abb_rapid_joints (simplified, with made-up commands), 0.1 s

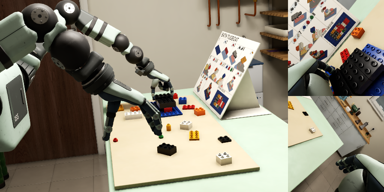R joints 158 69 53 103 77 -15 -68, 463 -371 214, 0 0 -100, 98 21 0, 81, tips 13 -10 103, 18 89 104, 3 89 105, -11 90 102. L joints 144 33 -5 94 8 -8 -28, 568 406 61, 0 -1 -100, -99 -13 0, 39, tips 12 -4 104, 12 -75 105, 5 -37 52, -8 -36 47. Torso joints 603. Base. Camera 496 -1109 490, 0 96 -27, 100 -2 -8
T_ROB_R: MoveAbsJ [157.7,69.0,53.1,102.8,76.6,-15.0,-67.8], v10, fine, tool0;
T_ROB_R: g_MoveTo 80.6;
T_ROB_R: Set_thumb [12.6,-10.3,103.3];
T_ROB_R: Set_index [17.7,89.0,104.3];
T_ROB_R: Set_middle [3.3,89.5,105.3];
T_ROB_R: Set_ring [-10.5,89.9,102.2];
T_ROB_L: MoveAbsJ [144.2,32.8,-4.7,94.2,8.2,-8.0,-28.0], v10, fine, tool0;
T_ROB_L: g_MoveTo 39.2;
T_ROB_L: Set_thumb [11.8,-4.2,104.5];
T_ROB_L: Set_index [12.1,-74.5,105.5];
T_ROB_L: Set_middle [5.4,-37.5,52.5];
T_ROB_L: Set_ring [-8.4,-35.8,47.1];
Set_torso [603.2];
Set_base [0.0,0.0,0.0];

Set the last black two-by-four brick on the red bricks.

T_ROB_L: MoveAbsJ [144.0,32.7,-4.6,94.0,8.1,-8.0,-27.9], v30, fine, tool0;
T_ROB_L: g_MoveTo 24.7;
T_ROB_L: Set_thumb [12.6,-24.5,102.7];
T_ROB_L: Set_index [13.6,-54.4,104.3];
T_ROB_L: Set_middle [5.3,-37.5,52.4];
T_ROB_L: Set_ring [-8.3,-35.8,47.0];
Set_base [0.0,0.1,0.0];
